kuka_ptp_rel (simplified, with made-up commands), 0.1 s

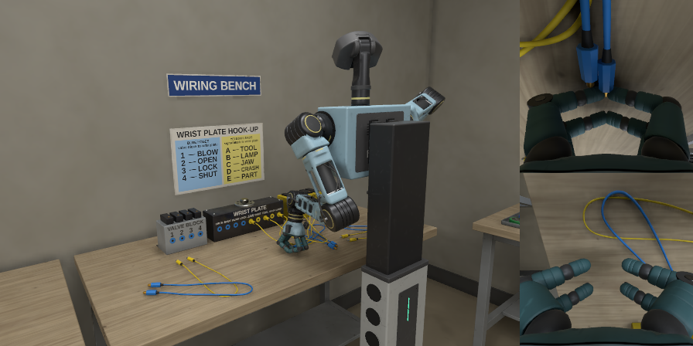R joints -5 112 -43 132 78 -44 -52, 241 -390 113, -8 0 -100, 0 100 1, 34, tips 19 -25 110, 19 25 109, -19 26 110, -19 -25 109. L joints -30 -7 -20 116 -27 -95 27, 241 154 -5, -5 20 -98, -97 -23 0, 1, tips 18 8 107, 19 -9 107, -19 -5 107, -19 5 107. Torso joints 859. Base. Camera -766 962 574, 82 -55 -19, -56 -83 -3

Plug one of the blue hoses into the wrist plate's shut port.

R: GRIP(34.2)
L: PTP_REL {A1 -0.32, A2 -0.01, A3 0.26, A4 0.25, A5 0.13, A6 0.16, A7 0.24}
L: GRIP(0.4)
